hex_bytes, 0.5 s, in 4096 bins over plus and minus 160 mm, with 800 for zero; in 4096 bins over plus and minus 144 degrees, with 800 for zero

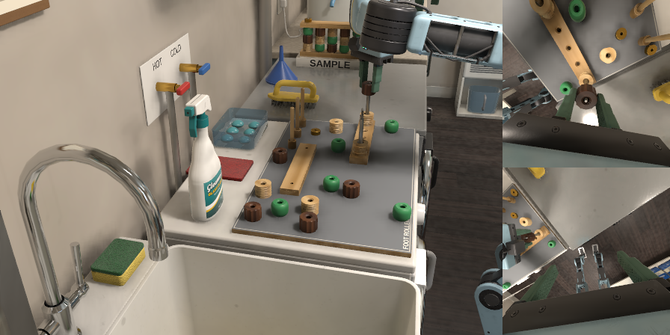R 473 336 1512, 0 100 0, 60 0 80, 110. L 302 517 1381, 0 100 0, -54 0 84, 36. Base. Camera 1509, -2 48 88, 100 3 0

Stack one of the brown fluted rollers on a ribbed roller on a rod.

8008008008008008000008017FCA9D800800800C38800800800
